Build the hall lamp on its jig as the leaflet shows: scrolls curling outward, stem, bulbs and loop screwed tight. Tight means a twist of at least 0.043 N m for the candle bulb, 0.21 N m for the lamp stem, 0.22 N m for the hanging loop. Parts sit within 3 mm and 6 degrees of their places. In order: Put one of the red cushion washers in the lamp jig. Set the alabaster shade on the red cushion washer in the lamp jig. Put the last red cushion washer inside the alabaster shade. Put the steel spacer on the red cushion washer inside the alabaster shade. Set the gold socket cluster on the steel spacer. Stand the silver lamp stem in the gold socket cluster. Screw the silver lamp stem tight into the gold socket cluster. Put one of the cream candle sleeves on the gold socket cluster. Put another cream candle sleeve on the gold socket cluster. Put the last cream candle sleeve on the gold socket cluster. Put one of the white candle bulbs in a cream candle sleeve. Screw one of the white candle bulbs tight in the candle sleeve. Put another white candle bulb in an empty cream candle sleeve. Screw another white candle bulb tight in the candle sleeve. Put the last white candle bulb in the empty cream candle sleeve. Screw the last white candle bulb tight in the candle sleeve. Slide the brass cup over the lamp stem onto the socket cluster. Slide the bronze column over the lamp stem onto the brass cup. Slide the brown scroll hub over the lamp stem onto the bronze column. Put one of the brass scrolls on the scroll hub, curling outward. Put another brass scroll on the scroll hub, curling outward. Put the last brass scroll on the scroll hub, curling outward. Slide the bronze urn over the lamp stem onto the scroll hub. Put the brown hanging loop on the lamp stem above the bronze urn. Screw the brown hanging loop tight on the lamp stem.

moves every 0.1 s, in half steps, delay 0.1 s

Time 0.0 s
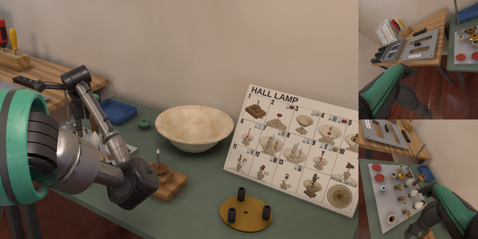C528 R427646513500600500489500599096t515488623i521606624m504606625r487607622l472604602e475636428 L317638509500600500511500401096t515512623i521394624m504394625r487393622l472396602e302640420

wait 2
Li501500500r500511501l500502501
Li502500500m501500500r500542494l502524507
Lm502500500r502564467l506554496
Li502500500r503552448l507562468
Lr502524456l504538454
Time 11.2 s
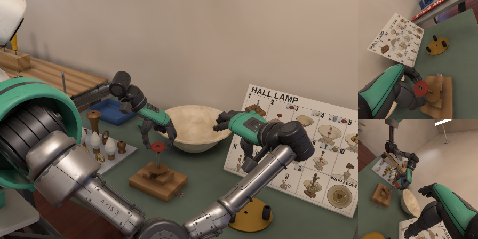C528 R535626454490581557438450560096t515488623i521606624m504606625r487607622l472604602e493629373 L486656501500600500400500494039t516481624i524427626m506428625r490457556l478458551e385640514

L498500501493500498500
L498502501493500498500
L500504500
L499504498497500500500
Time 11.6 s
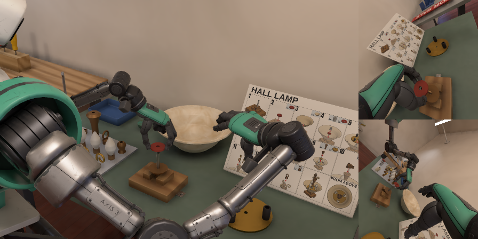C528 R535626454490581557438450560096t515488623i521606624m504606625r487607622l472604602e493629373 L486657501501600496400500494039t516481624i524427626m506428625r490457556l478458551e384641514

hold
L499502498500500500500
hold
L500504500
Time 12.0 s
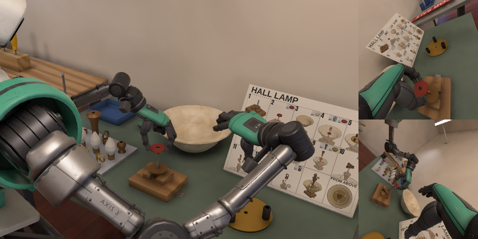C528 R535626454490581557438450560096t515488623i521606624m504606625r487607622l472604602e493629373 L486657501501600495400500494039t516481624i524427626m506428625r490457556l478458551e384641514

L498506501
L498506501
hold
hold
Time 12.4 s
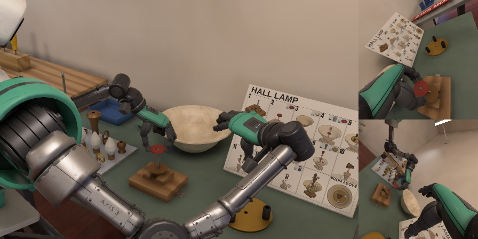C528 R535626454490581557438450560096t515488623i521606624m504606625r487607622l472604602e493629373 L486658501501600495400500494039t516481624i524427626m506428625r490457556l478458551e383642514

L499500498
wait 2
L500516500
L500532500
L500548500
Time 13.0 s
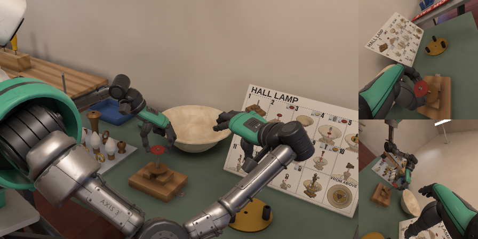C528 R535626454490581557438450560096t515488623i521606624m504606625r487607622l472604602e493629373 L486660501501600495400500494039t516481624i524427626m506428625r490457556l478458551e383642513

L500558500
L500552500
L500536500
L497518500
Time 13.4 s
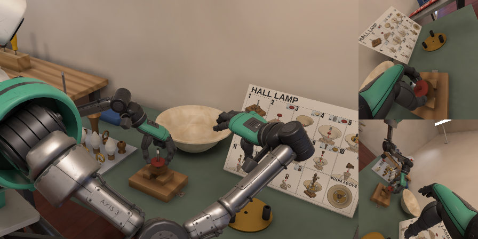C528 R535626454490581557438450560096t515488623i521606624m504606625r487607622l472604602e493629373 L486671501500600495400500494039t516481624i524427626m506428625r490457556l478458551e380645511

hold
L500500500t500486497i499508498
hold
Lt500489498i499506499m500505499
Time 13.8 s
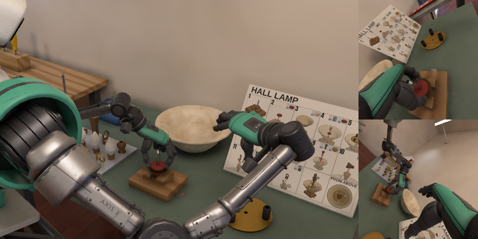C528 R535626454490581557438450560096t515488623i521606624m504606625r487607622l472604602e493629373 L486673501501600495400500494039t516481624i524427626m506427625r490457556l478458551e379645511

Lt500496500i500502500m500502500
L499498498t501500500i500499500m500499500
Lt501501500i500499500m500499500
L499494498t501502500i500498500m500498500
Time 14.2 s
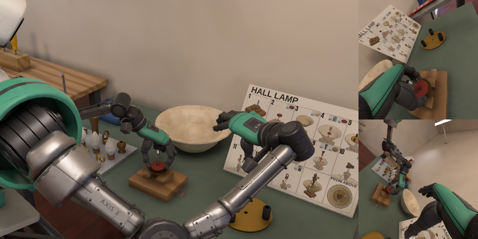C528 R535626454490581557438450560096t515488623i521606624m504606625r487607622l472604602e493629373 L486673501501600495400500494041t515482624i524426626m506427626r490457556l478458551e379645511

L499480498t500502500i500498500m500498500
L499460498t500505500i500493500m500494500r500501501l500501501
L500434497t499506500i499492500m500492500r500501502
L500414497i499494500r500502506l501502505
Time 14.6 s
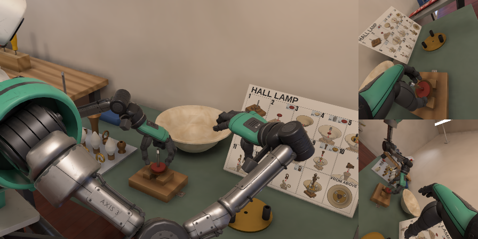C528 R535626454490581557438450560096t515488623i521606624m504606625r487607622l472604602e493629373 L486669501501600495400501494047t516485624i524423626m506423626r490457556l478458551e380644512

L502398499m500497500r500501504l501501503e531460532
L500392500r501502504l501501506e534446542
L498388501r500501505e536444538
L499386498l501501504e536436538
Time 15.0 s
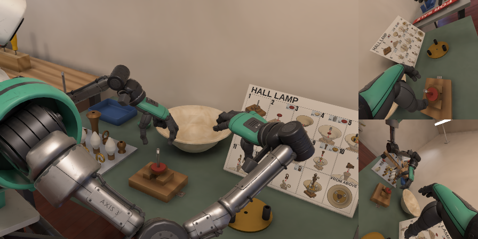C528 R535626454490581557438450560096t515488623i521606624m504606625r487607622l472604602e493629373 L486649501501600496400501494057t515489624i523417626m506417626r490459561l478460555e386637517

L500396500l500500502e534436532
L501410504i500501500r500500502l500500501e527440527
L498434504e516448526
L498456504e509462518
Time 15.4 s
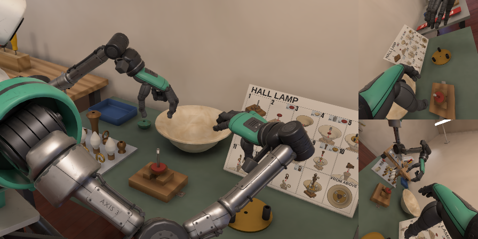C528 R535626454490581557438450560096t515488623i521606624m504606625r487607622l472604602e493628373 L486627501501600495400501494058t515490624i523417626m506417626r490460565l478461559e393624524

L498478504
L498490501
hold
hold
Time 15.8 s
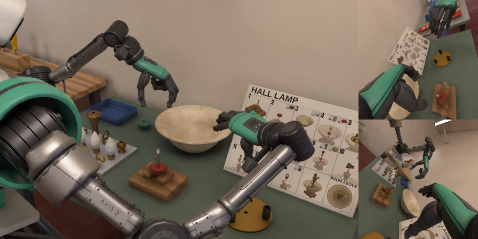C528 R535626454490581557438450560096t515488623i521606624m504606625r487607622l472604602e493628373 L485621501501600495400500494057t515490624i523417626m506417626r490460566l478461559e394619527

L502502499
R499508498e498514504 L503510497e506510498
R499522498e498532510 L503522497e509528498
R500536500e500548513 L503536500498500501500e510544500
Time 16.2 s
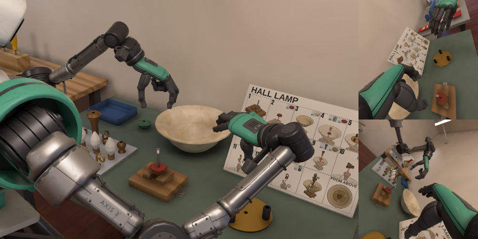C528 R534627454490581557438450560096t515488623i521606624m504606625r487607622l472604602e493629374 L486622501501600495400500494057t515490624i523417626m506417626r490460566l478461559e394620526

R501544502498500501500e501554514 L501544502e510554502
R500552503e500560513 L501554502e508560504
R500550500e500558510 L500552500e509560505
R500544500e503556507 L500544500e512556506
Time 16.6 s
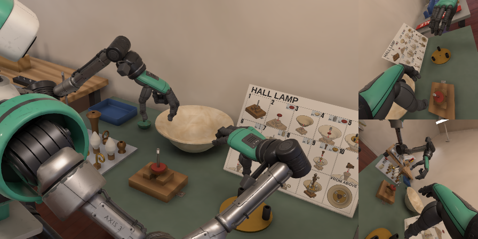C528 R535638454489582556438450561096t515488623i521606624m504606625r487607622l472604602e493641376 L486633501500600495400500494057t515490624i523418626m506417626r490460566l478461559e396631527

R500540500e505554506 L500538500e513554507
R500542500e505554506 L498542501e513554507
R500542500e505554506 L500542500e513554507
R500542500e505554506 L500542500498500501500e516554507
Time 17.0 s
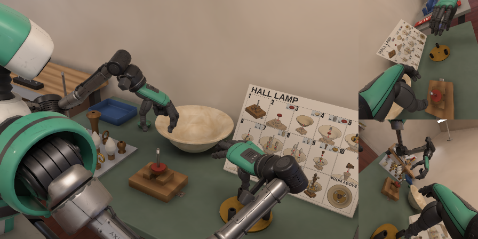C528 R535648454489582556438450561096t515488623i521606624m504606625r487607622l472604602e493653378 L486642501500600495400500494057t515490624i523418626m506417626r490460566l478461559e398643528

R498540501e506556508 L500540500e516554507
R497540500e506556508 L500540500e518554509
R499540498e506556508 L499540498e518556509
R500540500e508556507 L499540498e519556508
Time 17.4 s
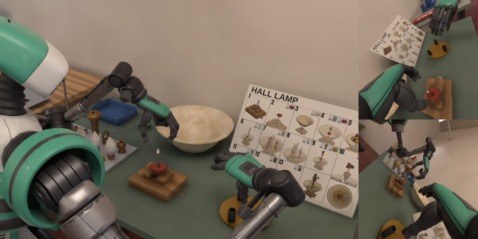C528 R535657454489582556438450561096t515488623i521606624m504606625r487607622l472604602e494665379 L486652501500600494400499494057t515490624i523418626m506417626r490460566l478461559e401655530

R500538500e509556508 L500536500e522556508
R499536498e509556508 L499536498e522556508
R499530498e510556510 L499532498502500499500e525552508
R501506507e499498498 L499498506
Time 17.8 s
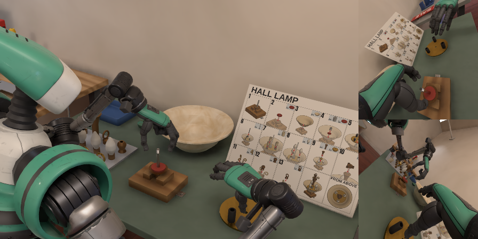C528 R534660453490581558438450560096t515488623i521606624m504606625r487607622l472604602e495676380 L486657501500600494400499494057t515490624i523418626m506417626r490460566l478461559e405666531

hold
L501506502
hold
hold
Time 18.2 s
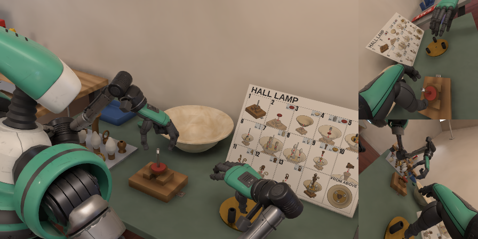C528 R535663454489582557438450560096t515488623i521606624m504606625r487607622l472604602e495676380 L486657501500600495400500494057t515490624i523418626m506417626r490460566l478461559e405665531

hold
Le489482522
Le480460542
Le475448549
Le476444543
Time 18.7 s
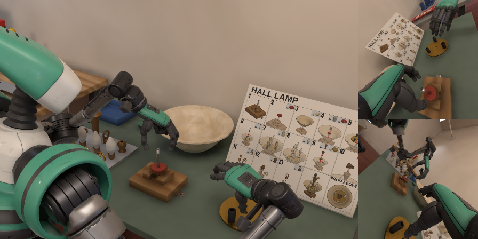C528 R535663454489582557438450560096t515488623i521606624m504606625r487607622l472604602e495676380 L486657501500600495400500494057t515490624i523418626m506417626r490460566l478461559e404661536

Le480456532
hold
hold
hold
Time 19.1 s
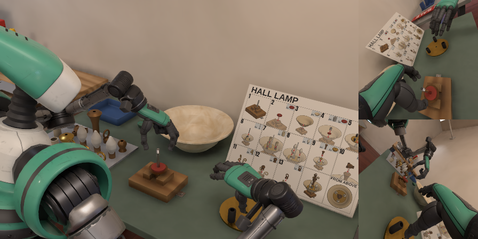C528 R535663454489582557438450560096t515488623i521606624m504606625r487607622l472604602e495676380 L486657501500600495400500494057t515490624i523418626m506417626r490460566l478461559e400653542

hold
hold
Re503484475
Re506466454
Re508456447
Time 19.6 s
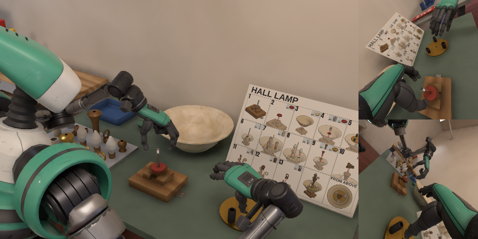C528 R535663455489582557438450560096t515488623i521606624m504606625r487607622l472604602e495675378 L486657501500600494400500494057t515490624i523418626m506417626r490460566l478461559e400653542

Re507454451
Re506458459
hold
hold
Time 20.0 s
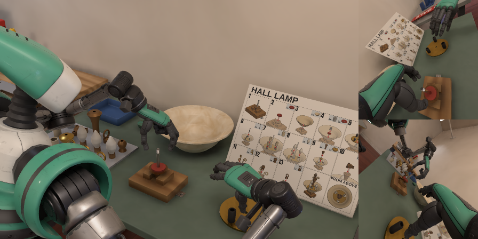C528 R535663454489582556438450561096t515488623i521606624m504606625r487607622l472604602e497665368 L486657501500600495400500494057t515490624i523418626m506417626r490460566l478461559e400653542

hold
R498498520502502499500t500503501i500497501m500496500r500496500l500497502 L500500516502504499500t500496500i500503500m500504500
R496498542502504499500t500509501i500491501m500490500r500491500l500493504 L501502536506510495500t500495500i500504500m500505500
R494498572503508495500t500512501i500489501m500488500r500488500l500491505 L498504564511518488500t500495500i500504500m500505500
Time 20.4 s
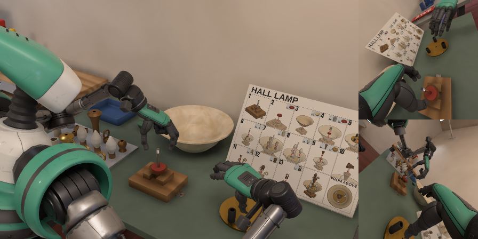C528 R535663456490582557438450561096t515488623i521605624m504606625r488606622l472604603e497665368 L486657502501600495400500495056t515489624i523418626m506418626r490460566l478461559e399653543

R493496599505510493500t500512500i500488500m500488500r500488500l501491504 L496506583516526485500t500499500i500501500m500501500
R492494614507512492500t500511500i500489500m500488500r500488500l501490504 L494504595519532479500t500494499i500503499m500504499r500499499l500500499
R493496619509514492500t500512500i500489500m500488500r500488500l500491502 L497502601520534476500t500500499i500501500m500501500r500499500l501500500
R494498623509514492500t500514500i500488500m500488500r500488500l500489501 L498502602518534475500t500495499i500504499m500504499r500500499l501500499
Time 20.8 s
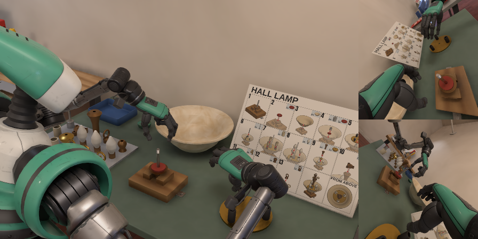C528 R534663475496581559440451563072t515503624i521590625m504590625r488591622l473593608e502666376 L486658519512599505402511513047t515484624i523422626m506422626r490460566l478461559e388655547

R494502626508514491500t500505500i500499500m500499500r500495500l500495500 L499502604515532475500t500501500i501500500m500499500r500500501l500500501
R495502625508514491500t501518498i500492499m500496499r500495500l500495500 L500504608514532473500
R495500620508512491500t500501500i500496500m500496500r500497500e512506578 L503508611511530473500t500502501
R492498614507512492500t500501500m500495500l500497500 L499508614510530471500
